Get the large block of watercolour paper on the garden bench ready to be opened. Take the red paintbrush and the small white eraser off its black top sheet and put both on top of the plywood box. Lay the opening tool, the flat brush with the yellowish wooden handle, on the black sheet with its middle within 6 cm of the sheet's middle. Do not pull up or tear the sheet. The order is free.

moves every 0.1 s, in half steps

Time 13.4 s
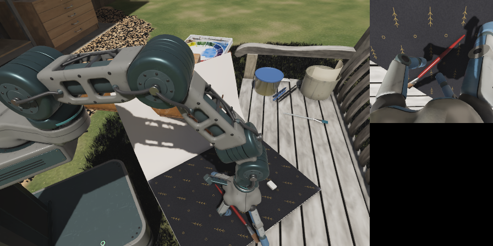C544 R529665321498600504587500549039t500471657i624500639m500529657r376500638e486544325

Rt500472506m500528506
Rt500452504m500544504
Rt500450497m500554497
Rt500465494m500540494
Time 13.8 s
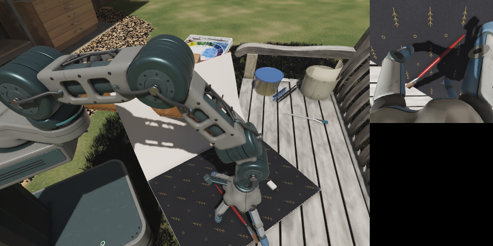C544 R529665321498600504587500549128t500424662i624500639m500571663r376500638e486544325

Rt500483495
hold
Rm500503499
Rt500504500m500496500
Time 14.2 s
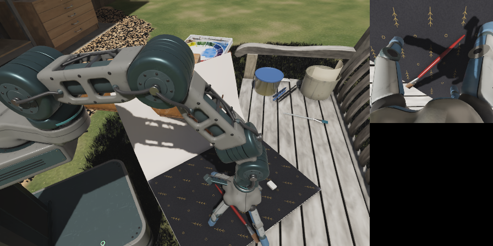C544 R529665321498600504587500549160t500407658i624500639m500593657r376500638e486544325

Rt500512500m500488500
Rt500512500m500488500
Rt500511500m500489500
Rt500511500m500489500
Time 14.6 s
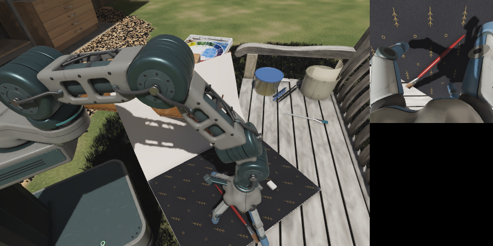C544 R529665321498600504587500549137t500422658i624500639m500579658r376500638e486544325

Rt500511500m500489500
Rt500511500m500489500
Rt500511500m500489500
Rt500511500m500489500
